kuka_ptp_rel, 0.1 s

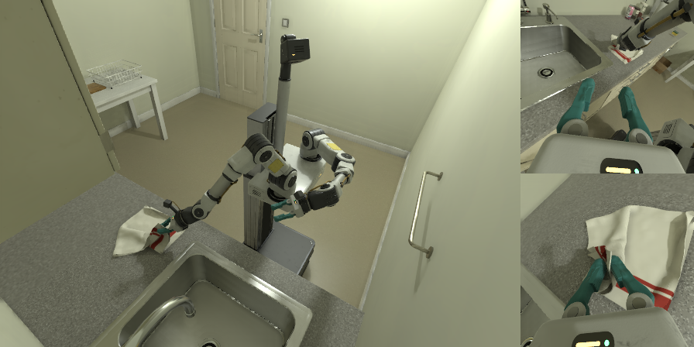R joints 100 28 -17 112 52 -22 150, -229 -637 983, -67 -55 -50, -64 77 0, 3. L joints -33 84 103 59 143 -59 -56, 156 -417 1113, -72 -60 -35, -65 76 4, 36. Torso joints 621. Camera 415 -995 1837, -38 66 -65, 85 52 3

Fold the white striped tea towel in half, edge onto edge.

R: PTP_REL {A1 0.46, A2 -0.03, A3 0.42, A4 1.03, A5 -1.30, A6 -0.93, A7 1.43}
R: GRIP(3.6)
